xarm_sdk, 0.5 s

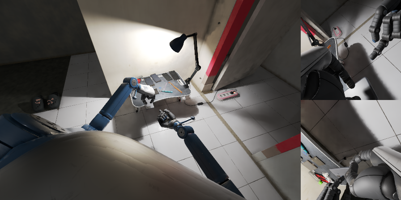R 663 234 346, 43 87 26, 12 23 -97, 0, tips 46 111 135, 41 156 172, 7 57 91, -14 54 83, -31 53 78. L 706 368 294, 3 1 -100, -68 73 -1, 9, tips 22 -44 177, 22 -88 178, 9 -62 106, -14 -57 94, -30 -56 85. Camera 123 38 1114, 57 31 -76, 47 -88 0
right.set_servo_cartesian([663.3, 234.0, 346.2, -75.1, -0.1, -26.5])
right.set_gripper_position(0)
right.move_thumb(46.4, 110.8, 134.5)
right.move_index(41.0, 156.2, 171.9)
right.move_middle(7.5, 57.3, 90.5)
right.move_ring(-14.0, 53.7, 83.3)
right.move_little(-31.2, 52.8, 77.6)
left.set_servo_cartesian([705.6, 368.3, 294.5, -179.4, 1.8, -137.0])
left.set_gripper_position(58)
left.move_thumb(21.5, -44.4, 176.6)
left.move_index(21.9, -88.2, 178.2)
left.move_middle(9.1, -61.9, 105.9)
left.move_ring(-14.0, -57.1, 93.7)
left.move_little(-30.5, -55.5, 84.7)

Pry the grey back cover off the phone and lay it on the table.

right.set_servo_cartesian([663.4, 234.2, 346.0, -75.1, -0.1, -26.5])
right.move_thumb(46.3, 111.7, 134.7)
right.move_index(41.0, 156.2, 171.8)
right.move_middle(7.5, 57.3, 90.4)
right.move_ring(-14.1, 53.7, 83.2)
right.move_little(-30.9, 52.9, 77.4)
left.set_servo_cartesian([698.1, 361.2, 293.4, -179.6, 0.1, -137.2])
left.set_gripper_position(59)
left.move_thumb(21.4, -43.8, 176.7)
left.move_index(21.9, -88.4, 178.7)
left.move_middle(9.1, -61.7, 105.8)
left.move_ring(-14.0, -57.1, 93.8)
left.move_little(-30.3, -55.9, 84.8)
